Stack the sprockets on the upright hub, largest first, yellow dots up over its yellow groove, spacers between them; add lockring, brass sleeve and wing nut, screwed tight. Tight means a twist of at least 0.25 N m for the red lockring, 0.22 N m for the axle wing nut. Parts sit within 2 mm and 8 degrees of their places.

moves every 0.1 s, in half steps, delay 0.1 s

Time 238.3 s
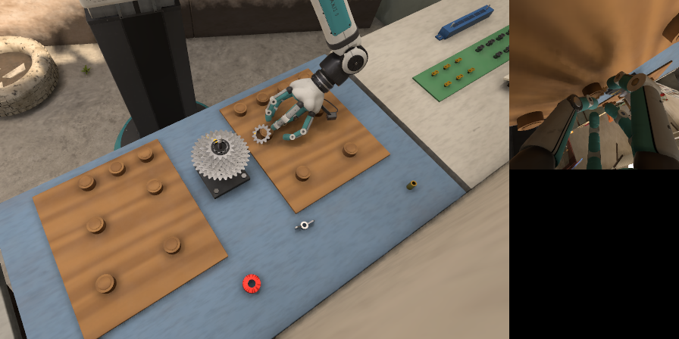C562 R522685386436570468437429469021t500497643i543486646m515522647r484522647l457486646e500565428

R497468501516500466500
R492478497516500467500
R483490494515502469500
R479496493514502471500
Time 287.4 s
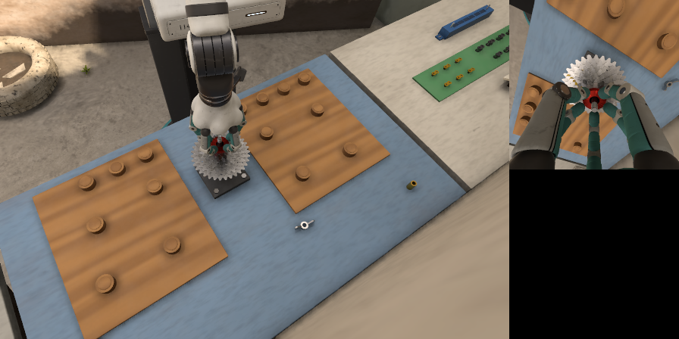C562 R484656351500600500524500403032t500476647i523493646m514519647r486519647l477493647e471517417

R497498501500394500500
R499498502500396500500
R499500502500396500500
R497498501500394500500
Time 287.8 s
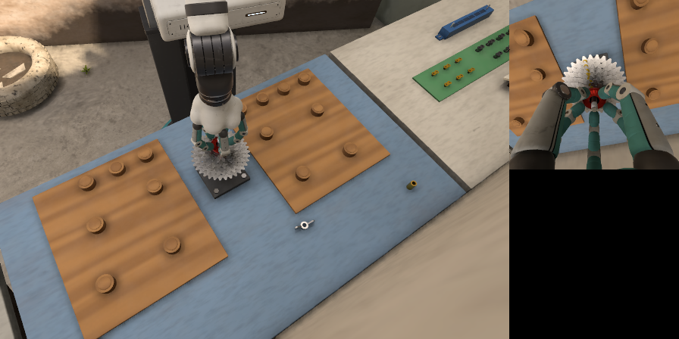C562 R484656351500600500585500448032t500476647i523493646m514519647r486519647l477493647e471517417

R497498501500394500500
R497498501500396500500
R499500502500396500500
R499498502500396500500
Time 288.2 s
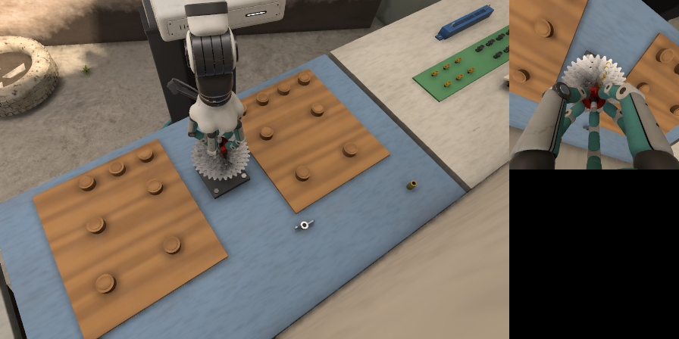C562 R484656351500600500598500522032t500476647i523493646m514519647r486519647l477493647e471517417

R497498501498394499500
R497498501498394499500
R497498501500396500500
R497498501500408500500
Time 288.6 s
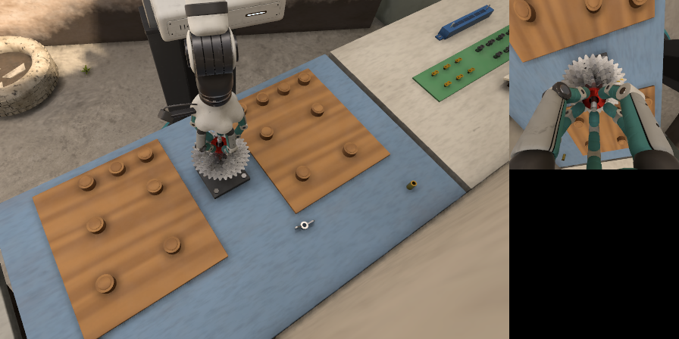C562 R484656351500600500554500584032t500476647i523493646m514519647r486519647l477493647e471517417

R497500501500446500500
hold
R499498502
hold
